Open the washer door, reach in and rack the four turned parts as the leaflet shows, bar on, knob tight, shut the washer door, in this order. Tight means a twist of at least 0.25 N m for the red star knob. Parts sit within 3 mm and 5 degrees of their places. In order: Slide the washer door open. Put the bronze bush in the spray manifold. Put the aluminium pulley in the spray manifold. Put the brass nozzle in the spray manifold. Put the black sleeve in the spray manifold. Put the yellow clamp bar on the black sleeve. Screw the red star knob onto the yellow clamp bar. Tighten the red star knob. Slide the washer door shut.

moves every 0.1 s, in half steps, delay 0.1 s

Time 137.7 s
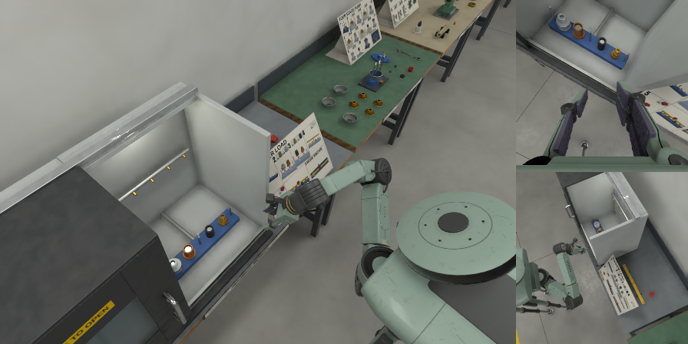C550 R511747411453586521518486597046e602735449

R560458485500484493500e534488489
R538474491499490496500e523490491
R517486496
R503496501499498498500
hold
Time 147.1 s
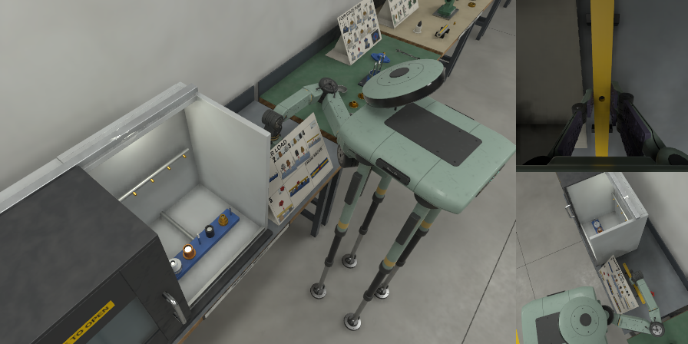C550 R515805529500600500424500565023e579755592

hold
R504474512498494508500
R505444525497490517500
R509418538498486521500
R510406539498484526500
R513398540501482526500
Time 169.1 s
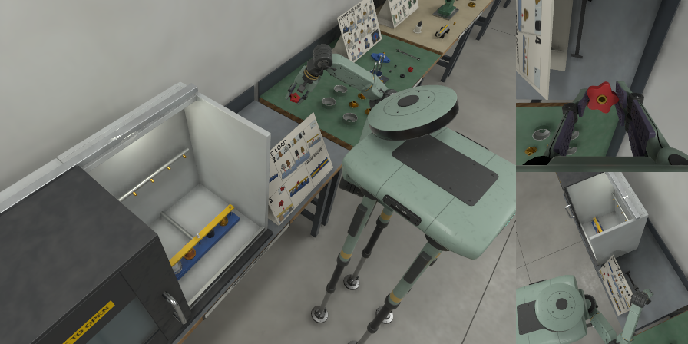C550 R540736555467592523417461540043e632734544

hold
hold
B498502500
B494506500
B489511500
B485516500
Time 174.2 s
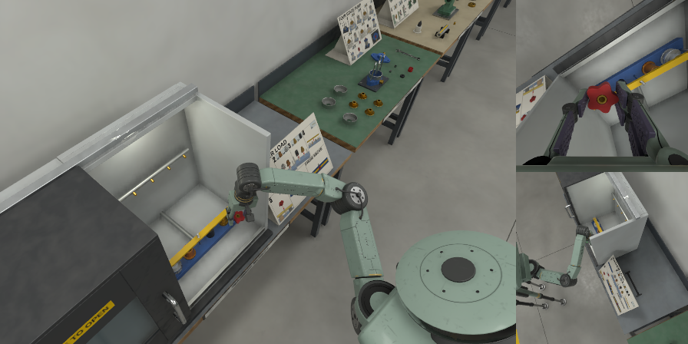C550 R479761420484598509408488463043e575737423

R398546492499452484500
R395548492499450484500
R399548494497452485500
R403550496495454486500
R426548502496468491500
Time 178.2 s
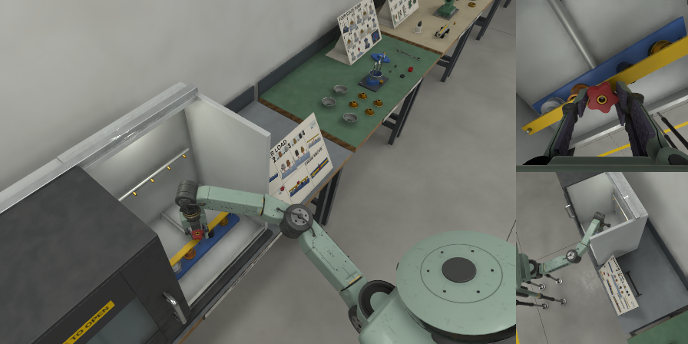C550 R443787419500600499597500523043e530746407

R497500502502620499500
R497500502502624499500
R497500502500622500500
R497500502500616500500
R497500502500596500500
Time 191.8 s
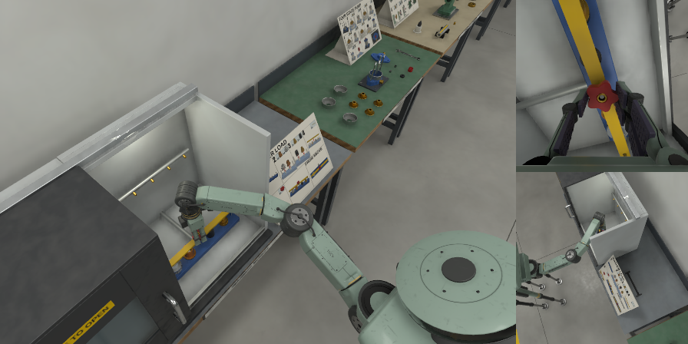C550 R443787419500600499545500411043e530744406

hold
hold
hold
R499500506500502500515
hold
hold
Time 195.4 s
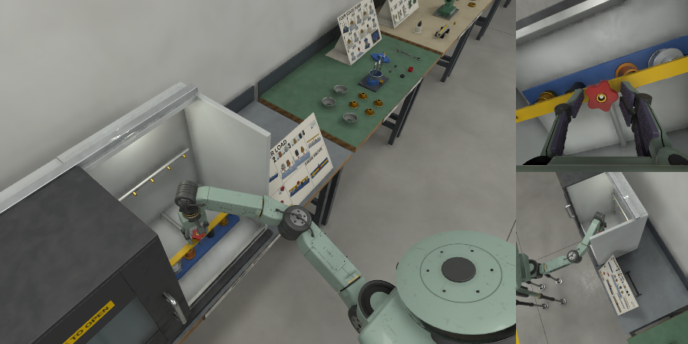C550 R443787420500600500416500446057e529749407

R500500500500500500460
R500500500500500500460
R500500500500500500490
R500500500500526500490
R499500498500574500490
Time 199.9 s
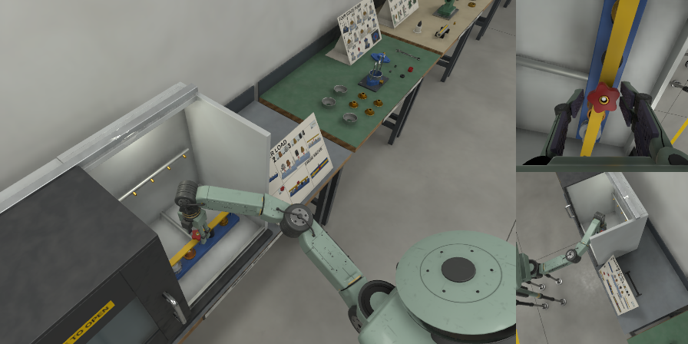C550 R443787420500600500594500466058e530744406

R500500500500382500500
R500500500500384500500
R500500500500382500500
R498500501500382500500
R498500501500382500500
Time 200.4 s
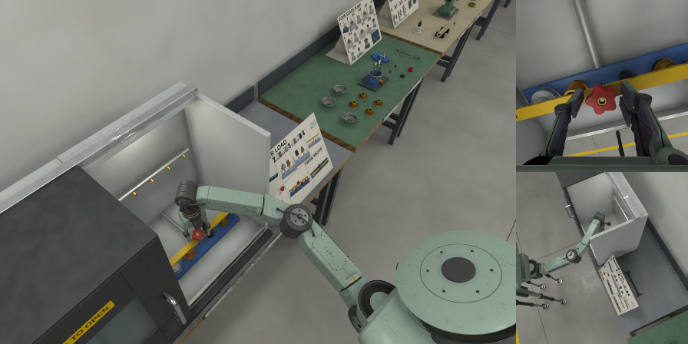C550 R443787420500600500577500564058e530746406

R500500500500384500500
R502500499500386500500
R500500500500404500500
R500500500500430500460
R500500500500462500460
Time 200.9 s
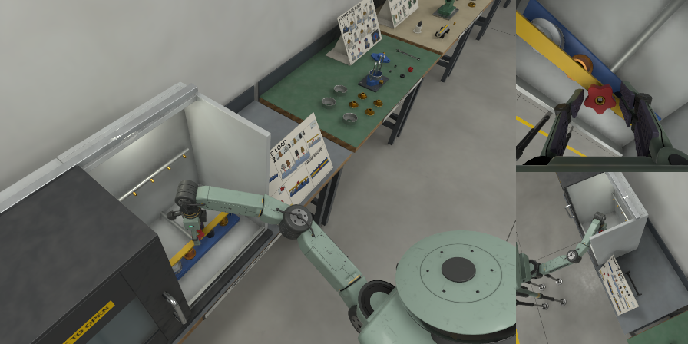C550 R443787420500600500489500599058e530747407

R500500500500486500460
R500500500500498500460
R499500503500502500460
R499500506500502500490
R499500506501510502490
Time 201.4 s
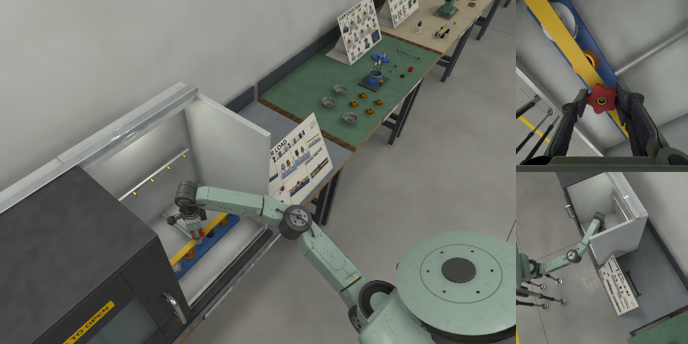C550 R443787419500600499472501596044e529747406

R499500506501548502490
R499500506500590500500
R499500506500612500500e497502499
R501500504500618500500
R501500504500618500500
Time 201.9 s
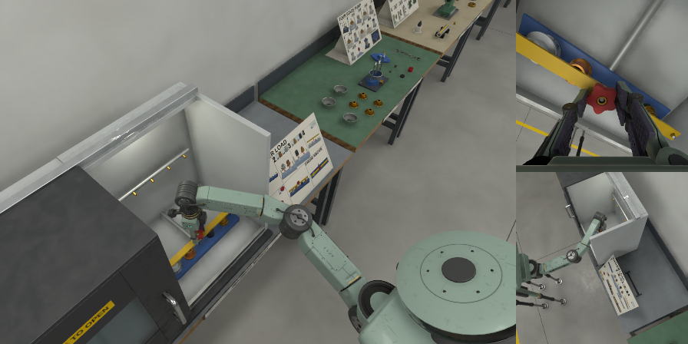C550 R443787419500600500523501597043e530747407

R499500503500620500500
R499500503500618500500
R498500501500618500500
R498500501500618500500
R497500502500622500500
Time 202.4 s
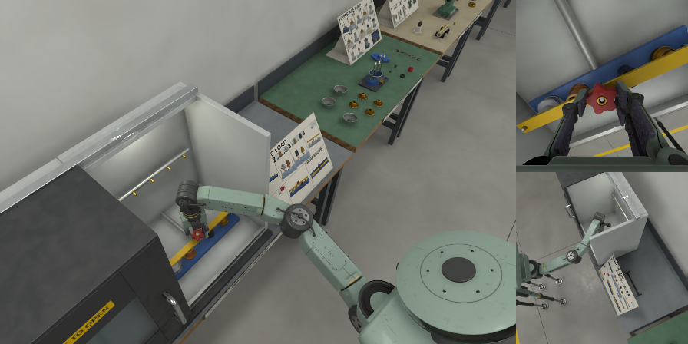C550 R443787420500600500595500530043e530746407

R496500501500620500500
R496500501500618500500
R494500502500620500500
R494500502500616500500
R494500502500596500500
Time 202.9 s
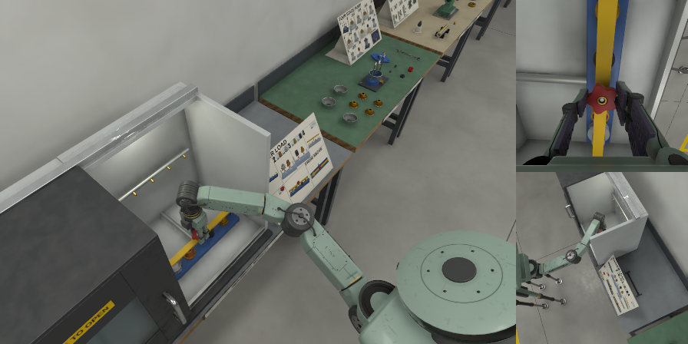C550 R444787420500600500573500432043e531744407

R492500503498572501500
R492500503499540503500
hold
hold
hold
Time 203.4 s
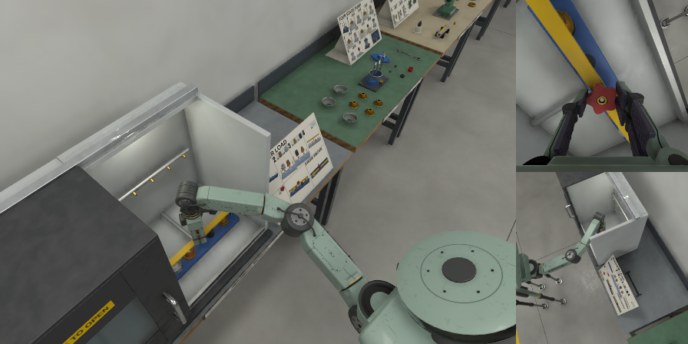C550 R444788419501600500530500404043e531743406

R491500504499502503515
hold
hold
hold
hold
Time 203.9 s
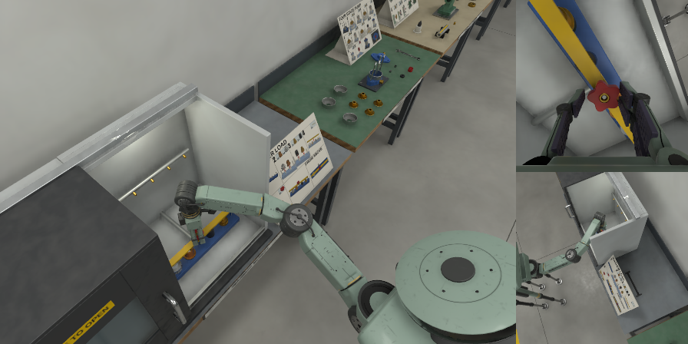C550 R442788420500600500529500404058e530744406

hold
R500500500500476500500
R497500499500432500500
R494500499500398500500
R496500498500384500500
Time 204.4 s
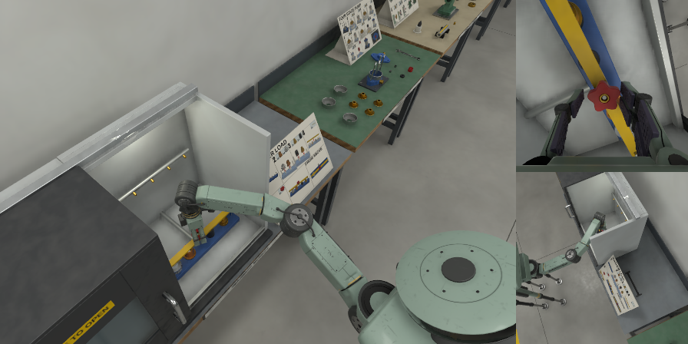C550 R442787420500600500548500412059e530744406

R499498498500380500500
R501498502500382500500
R500500500500384500500
R500500500501384502500
R500500500501382502500
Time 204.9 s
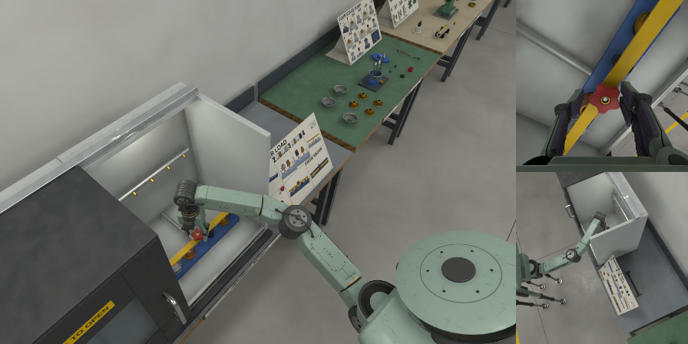C550 R442787420500600499600500497059e529745405

R501500502500382500500
R499502498500384500500
R499500498500384500500
R500500500500382500500
R500500500500384500500
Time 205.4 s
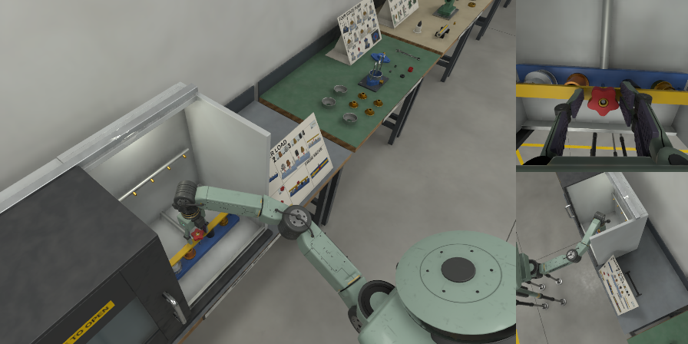C550 R442787420500600500552500585059e529747406

R500500500500398500500
R500500500500418500500
R500500500500446500460
R500500500500476500460
R500500500500494500460
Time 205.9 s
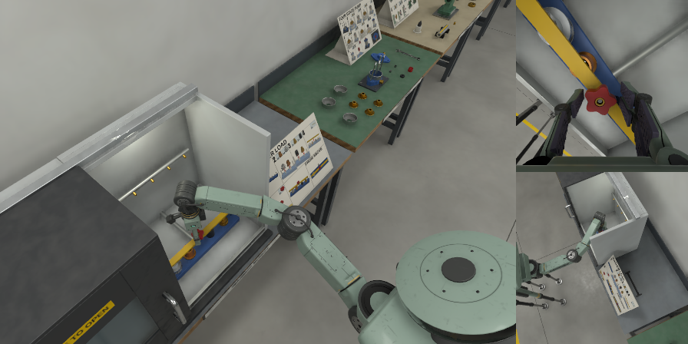C550 R442787420500600500474500597058e529747406

R500500500500500500460
R499500503501502502460
R499502506501502502490
R499502506501502502490
R499502506500502500490
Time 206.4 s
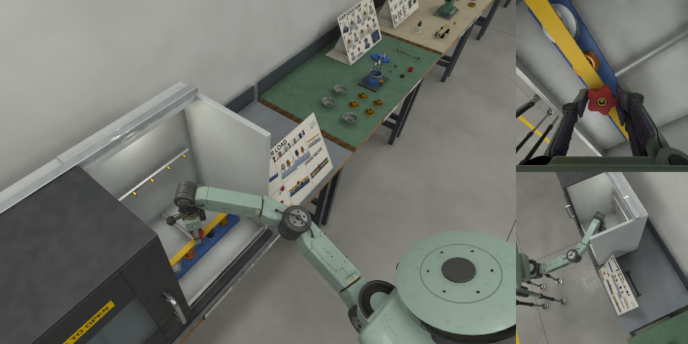C550 R442787419500600499471501596043e529747406

R499502506500526500500
R499502506500568500500
R499502506502602499500
R499502506502612499500
R498502504500616500500
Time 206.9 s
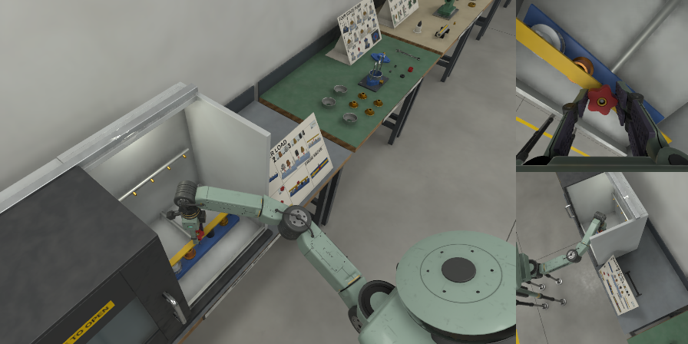C550 R442787419500600499511501599043e529747406

R498502501500616500500
R498502501502618499500
R497502499502616499500
R496502498500608500500e494502499
R495502496500594500500
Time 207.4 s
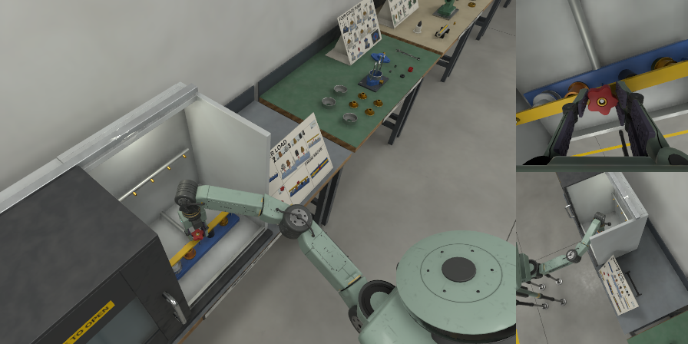C550 R443787420500600499590500543043e530746406

R493500497500578500500
R492500496500566500500
R491500497500552500500
R489500495501542502500
R489500495501530502500
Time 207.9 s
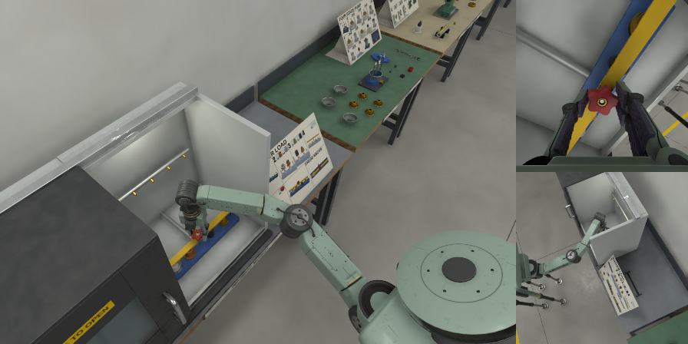C550 R443787421501600500598499481043e530746406

R488500493
hold
hold
R487500492499506503515
R487500492499506503514
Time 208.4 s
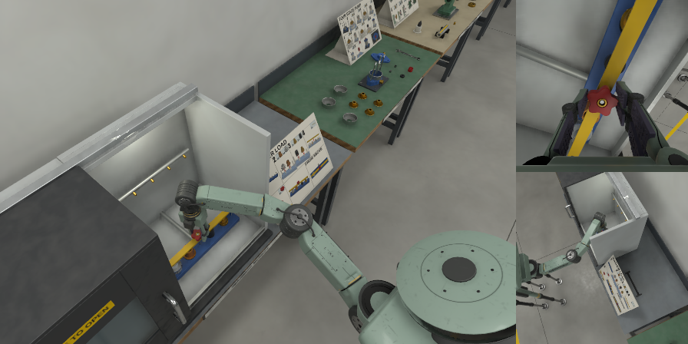C550 R444787421501600500596499470044e530745406

hold
hold
hold
hold
R499488503
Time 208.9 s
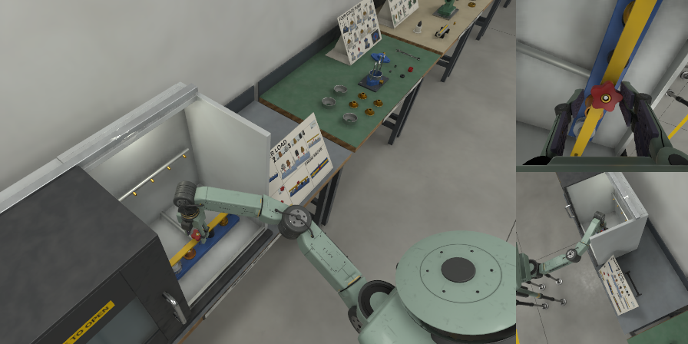C550 R442787420500600500595500468058e529745405

R498464501
R503444493499496503488
R506434481500490507500
R512442460503476512500
R519454432507460522500
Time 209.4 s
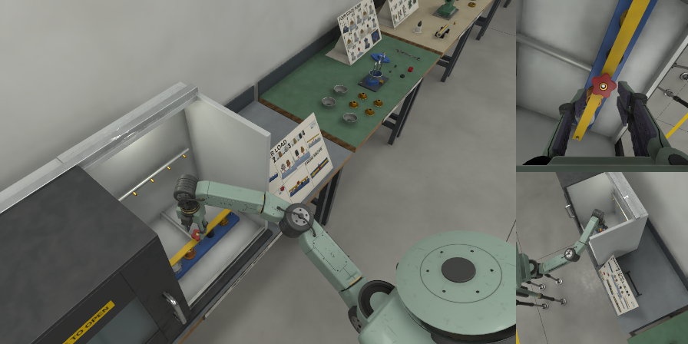C550 R443776417496600500596504473047e530741404

R527466412511448527500
R530472402512442528500
R528476396516440530500e568496536
R530480395520440530500e554514533
R530480398524442528500e535530530
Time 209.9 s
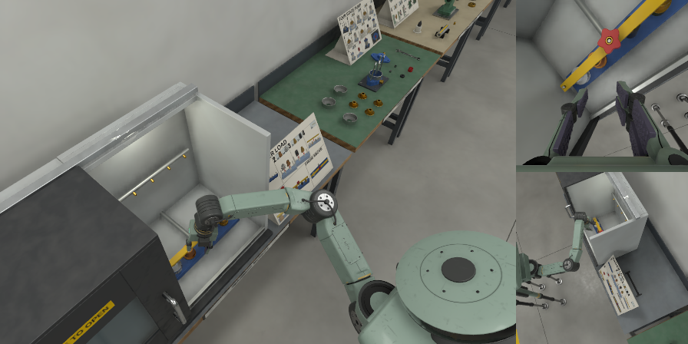C550 R449768394471595506594527522046e549736414

R528480396526442528500e526522521
R527480397531444527500e522506511
R524482394536444528500
R519482393539446529500
R511484391541448528500e483492490
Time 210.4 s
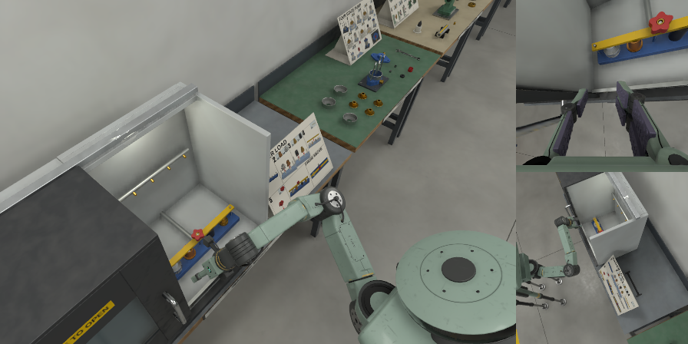C550 R456763367444582510561533572046e556738418

R503484394544452526500e457502483
R492486396547456526500e440506476
R476488408546460525500e434508470
R453492435535470520500e440506468
R439498464523482513500e442522474
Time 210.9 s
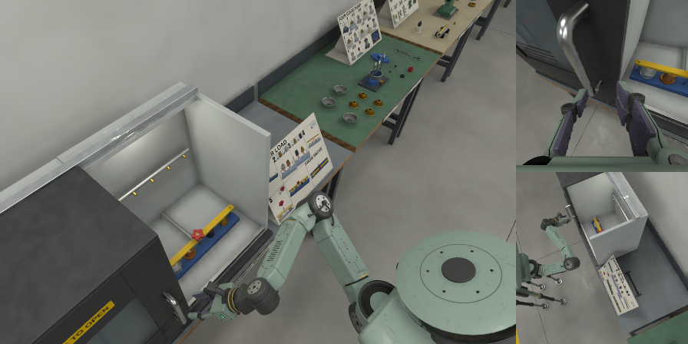C550 R454759341423562512521508597046e545737413

R438502487512492507500e450532483
R451506499505496504500e468526488
R473502504e488512496
R494500502500500500500
hold
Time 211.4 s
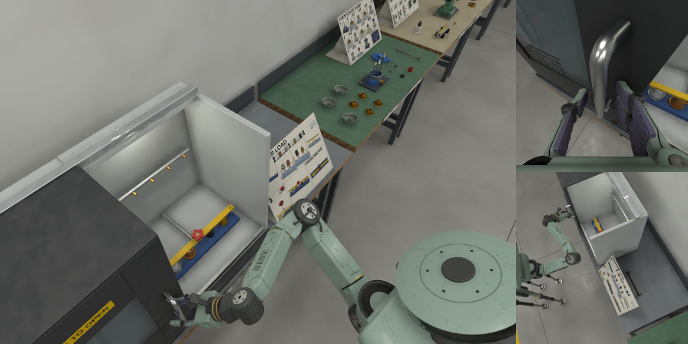C550 R442759338419557512515500599046e535742409

hold
R501500502500500500460
R501500502500500500460
R500500500500500500460
R500500500500500500461
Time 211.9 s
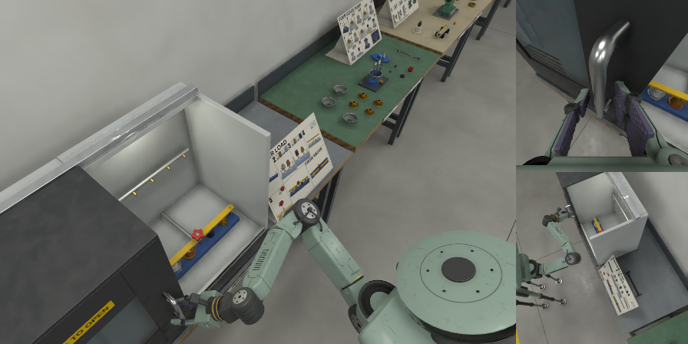C550 R443759339419557513515500599036e535742409

hold
R500500500
hold
hold
R506500513
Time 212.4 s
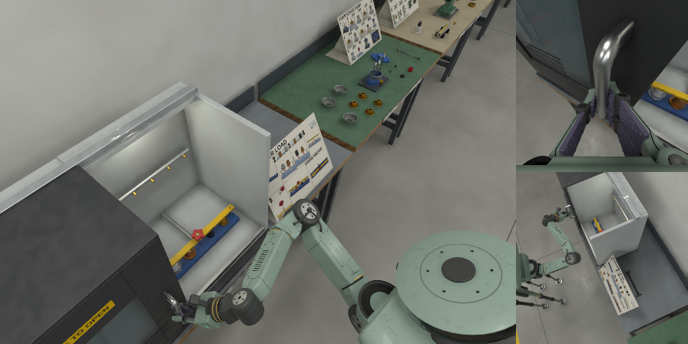C550 R443759338419557512515500599015e534742408

R522498529
R540498552
R557498573
R567498585
R572498591
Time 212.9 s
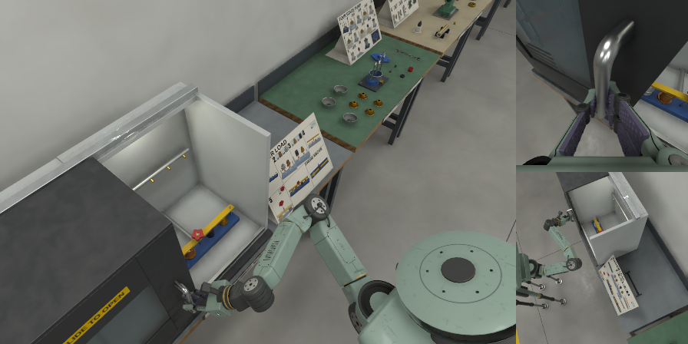C550 R451759348419557512514500599015e543744415

R573498593
R572498591
R574498590
R576500594
R576500594
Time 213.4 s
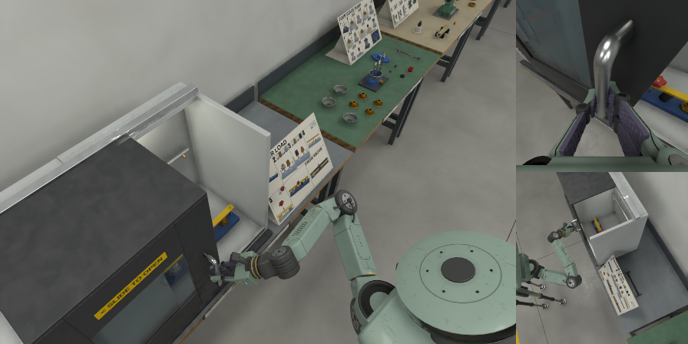C550 R470759370419557512514500599015e571754427

R575500592
R574500590
R576502591
R577502592e598570484
R575502592
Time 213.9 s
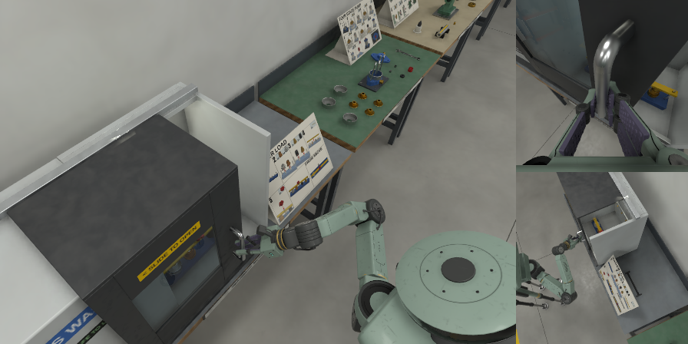C550 R488759392419557512514499599015e599770429

R575504592
R572502589
R567502580
R555504567
R542504551
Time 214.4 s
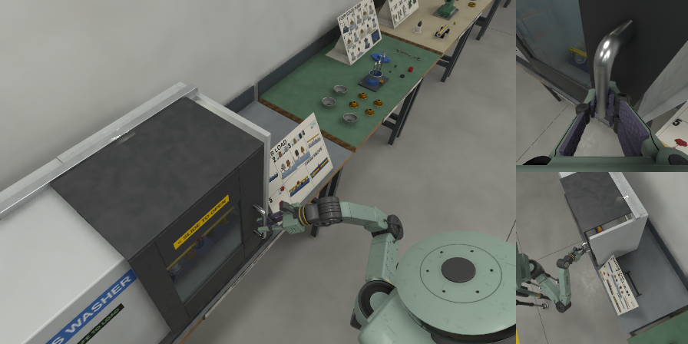C550 R506759413419557512514499599015e619785422

R531502539
R527502532
R526502531
R521502527
R513502515497502499500
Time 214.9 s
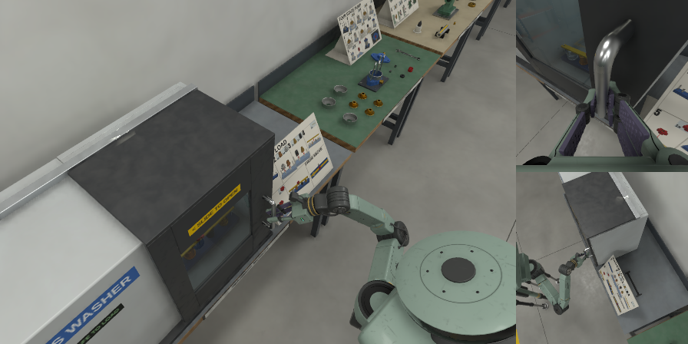C550 R513759421419557512515499599015e625790419

hold
hold
R505502507499502498519
hold
hold
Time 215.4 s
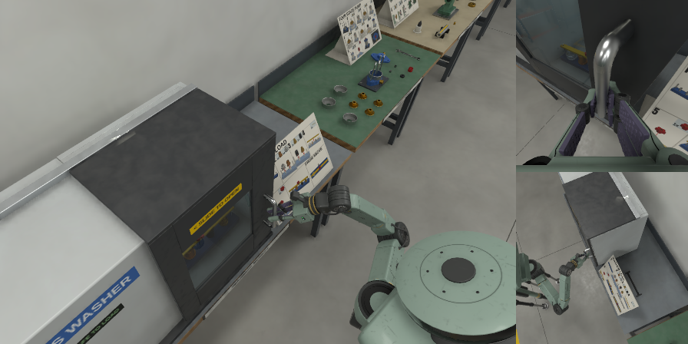C550 R513760422419557512515499599018e626790418

hold
hold
hold
R511500498498500501526
R533498495
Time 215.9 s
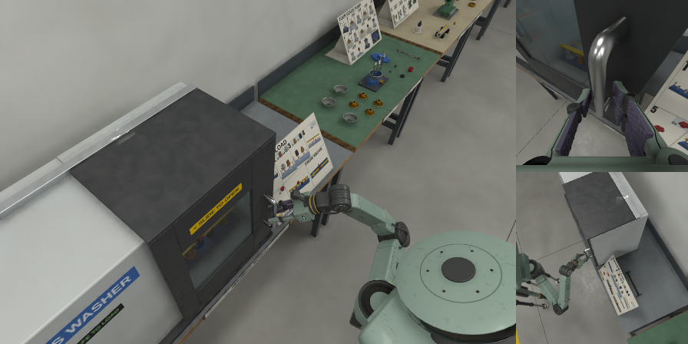C550 R514760422419557513515500599034e626790418

R555494492500500500500
R568492490
R577492489
R580492489
R573494489
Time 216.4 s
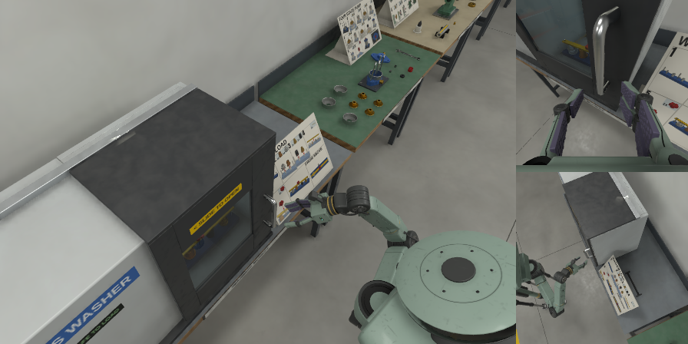C550 R530758420419557513516500599060e635794412

R561494490
R542496493
R521498498
R504500499
hold
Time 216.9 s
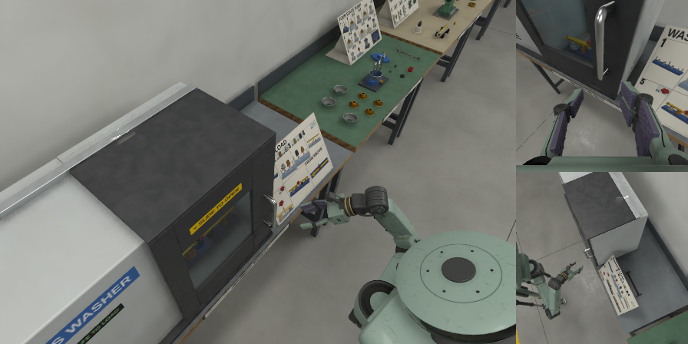C550 R541757418419557513515500599060e642797406

hold
hold
hold
hold
hold
